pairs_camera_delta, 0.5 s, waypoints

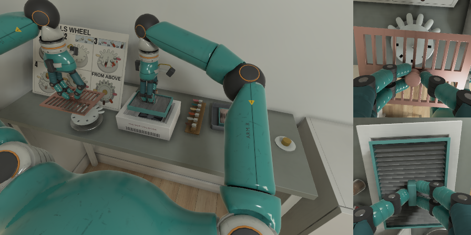R -92 -71 685, -6 74 67, -24 64 -73, 6, tips 0 -12 145, 12 12 146, -12 11 146. L -340 -76 625, -6 75 66, 97 20 -14, 11, tips 0 18 145, 12 -9 146, -12 -11 146. Base. Camera 1326, 6 -74 -67

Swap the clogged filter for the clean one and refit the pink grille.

R: position x=-4 y=+4 z=+6 rotation rx=+0.1 ry=-0.1 rz=+0.1 grip=-6 thumb thumb_x=+0 thumb_y=+21 thumb_z=-11 index index_x=+0 index_y=-16 index_z=-7 middle middle_x=+0 middle_y=-16 middle_z=-7 | L: position x=+0 y=+0 z=+0 grip=-11 thumb thumb_x=+0 thumb_y=-20 thumb_z=-9 index index_x=+0 index_y=+14 index_z=-7 middle middle_x=+0 middle_y=+20 middle_z=-10
